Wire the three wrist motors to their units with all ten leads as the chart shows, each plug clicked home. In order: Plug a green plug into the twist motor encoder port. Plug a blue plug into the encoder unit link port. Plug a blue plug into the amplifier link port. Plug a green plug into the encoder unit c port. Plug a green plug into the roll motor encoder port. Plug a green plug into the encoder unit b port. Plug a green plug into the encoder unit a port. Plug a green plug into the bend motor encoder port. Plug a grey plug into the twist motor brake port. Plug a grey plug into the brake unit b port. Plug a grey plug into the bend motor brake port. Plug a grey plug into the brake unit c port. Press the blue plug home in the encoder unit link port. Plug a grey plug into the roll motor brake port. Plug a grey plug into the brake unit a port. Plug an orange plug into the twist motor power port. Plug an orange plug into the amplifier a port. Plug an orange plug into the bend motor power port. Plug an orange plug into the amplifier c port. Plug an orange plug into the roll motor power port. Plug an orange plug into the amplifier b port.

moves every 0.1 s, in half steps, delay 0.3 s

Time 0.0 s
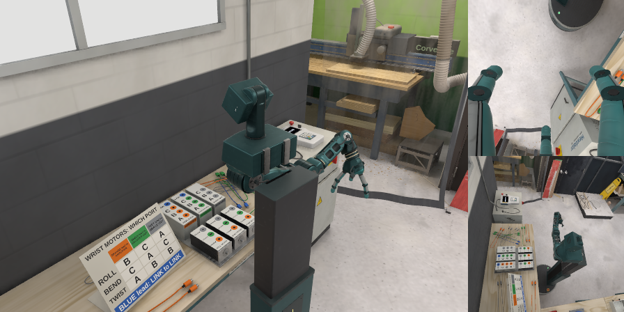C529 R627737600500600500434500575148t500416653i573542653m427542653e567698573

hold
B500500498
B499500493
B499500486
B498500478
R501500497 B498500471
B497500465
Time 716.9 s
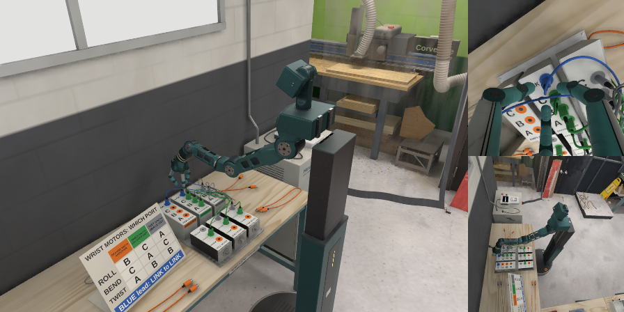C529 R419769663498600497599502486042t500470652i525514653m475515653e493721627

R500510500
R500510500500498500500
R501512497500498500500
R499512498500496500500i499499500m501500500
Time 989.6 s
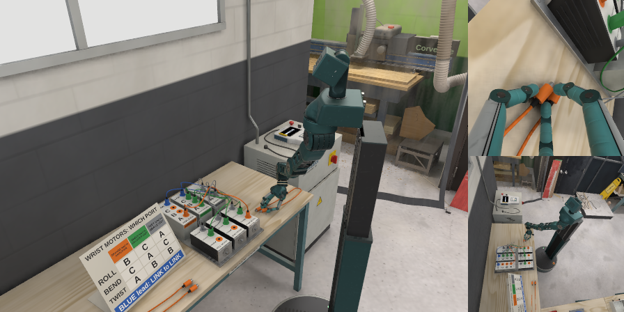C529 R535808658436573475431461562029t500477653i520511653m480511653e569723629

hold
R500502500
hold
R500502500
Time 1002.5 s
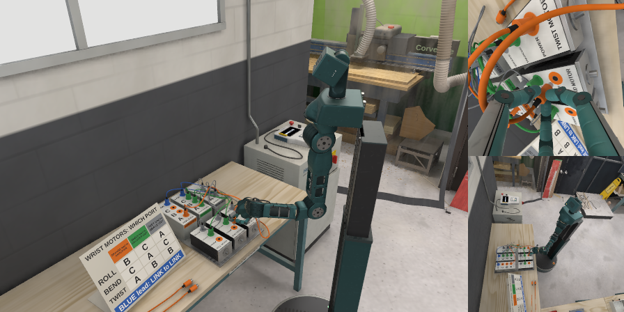C529 R494780599456583535483531406013t500482653i507504648m485509652e581744574

R500508500
R500508500
R500508500
R498506501
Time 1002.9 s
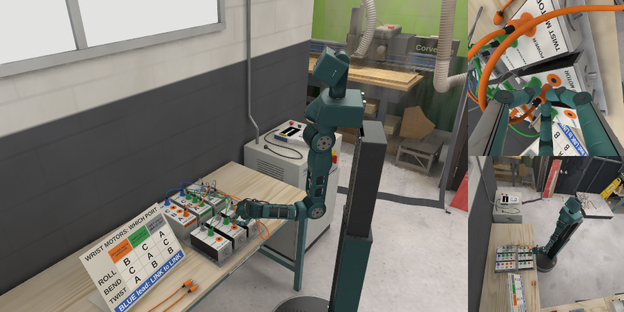C529 R494782599456583535483530406013t500482653i507504648m485509652e581744574

hold
R500500500
hold
hold
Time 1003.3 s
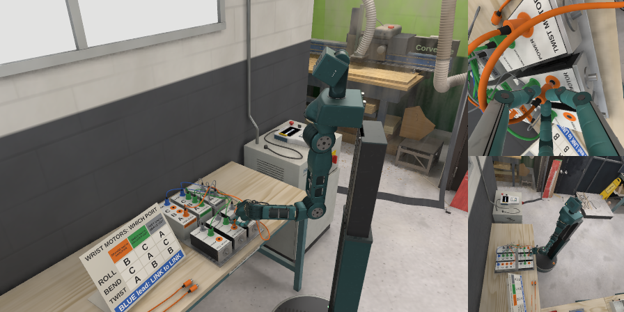C529 R494783599456583535483530406013t500482653i507504648m485509652e581744574

hold
hold
R500502500
hold
hold
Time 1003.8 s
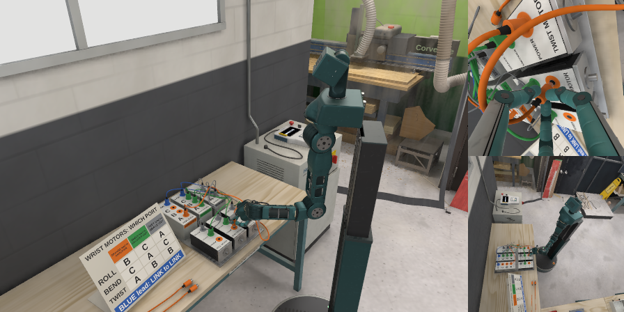C529 R494783599456583535483530406013t500482653i507504648m485509652e581744574

R502500499
hold
hold
R500500500
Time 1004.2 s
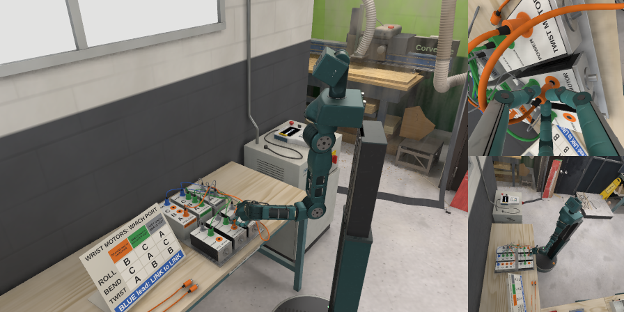C529 R494784599456583535483530406013t500482653i507504648m485509652e581744574

R500502500
hold
R500502500
R500502500
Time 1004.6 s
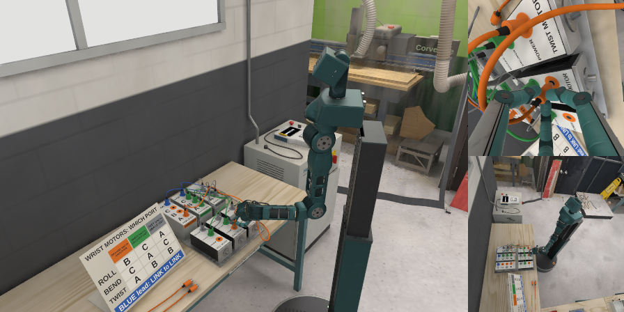C529 R494784599456583535483530406013t500482653i507504648m485509652e581744574

R500502500
R500502500
R500504500
hold
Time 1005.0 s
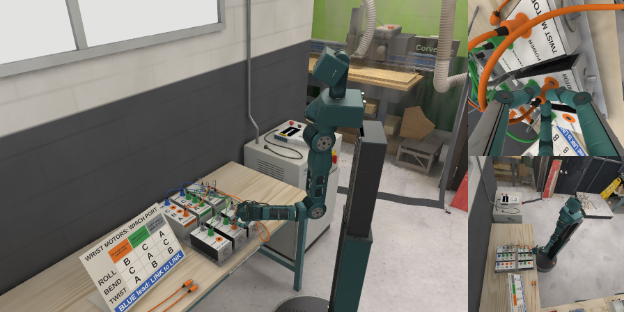C529 R494784599456583535483530406013t500482653i507504648m485509652e581744574

R500502500
R500502500
hold
R500504500
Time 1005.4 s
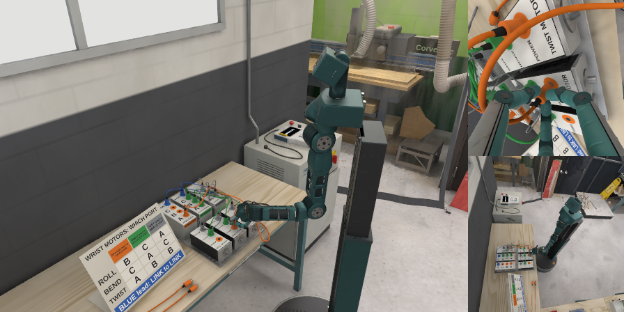C529 R494785599456583535483530406013t500482653i507504648m485509652e581744574

hold
R500504500
R500504500
Rt500509496i498499500m511494495
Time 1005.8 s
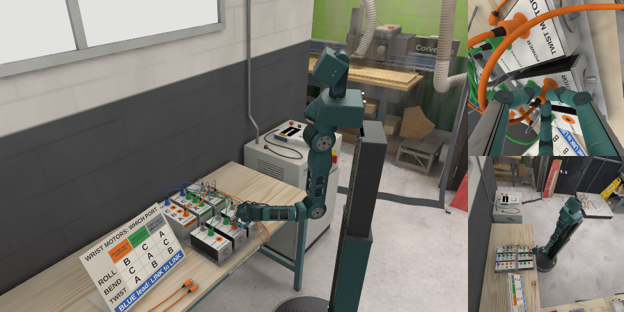C529 R494785599456583535483530406013t500482653i507504648m485509652e581744574

R501504502t500510496i497498499m513493494
Rt500512494i495497497m515492492
Rt500514494i494496496m516491491
Rt500515493i493496495m518490490
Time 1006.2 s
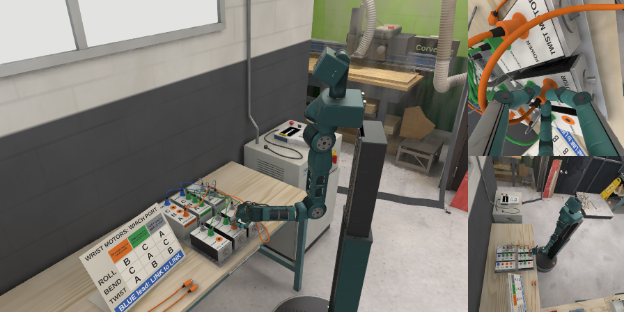C529 R494786599456583535483530406012t500482653i507504648m485509652e581744574

Rt500516492i491495494m519489489
Rm520489489
R498504501i491495494
Rt500516492
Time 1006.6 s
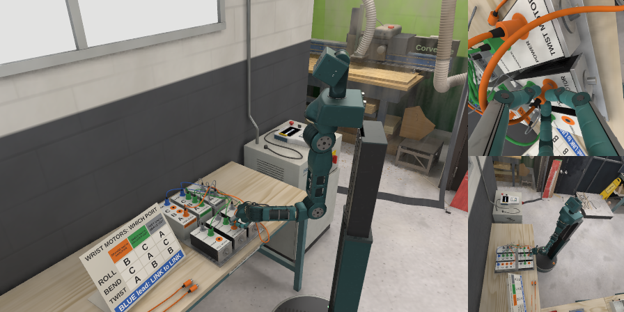C529 R494786599456583535483530406011t500482653i506503648m485509652e581744574

R498506501
hold
R498506501
hold
